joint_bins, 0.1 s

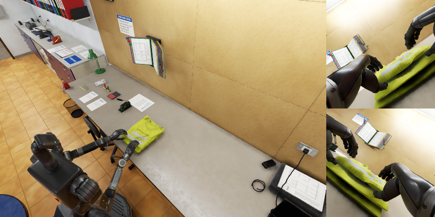R joints 4 -2 -17 97 -59 -15 56, 554 -83 75, 80 6 -60, 59 5 80, 44, tips 15 18 125, 21 77 126, 4 77 125, -12 77 122, -28 79 109. L joints 23 22 -36 85 17 0 12, 593 66 75, 69 -41 -60, -52 31 -80, 44, tips 15 -17 124, 21 -76 126, 4 -76 125, -12 -77 122, -28 -78 109. Torso joints 280. Base. Camera -72 -828 1359, 62 40 -68, 50 -87 -6

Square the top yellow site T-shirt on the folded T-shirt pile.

131 129 127 125 123 127 135 120 128 128 128 128 128 128 128 128 128 128 128 128 128 128 128 129 127 128 126 128 128 128 116 128 128 128 128 128 128 128 128 128 128 128 128 128 128 128 127 128 128 128
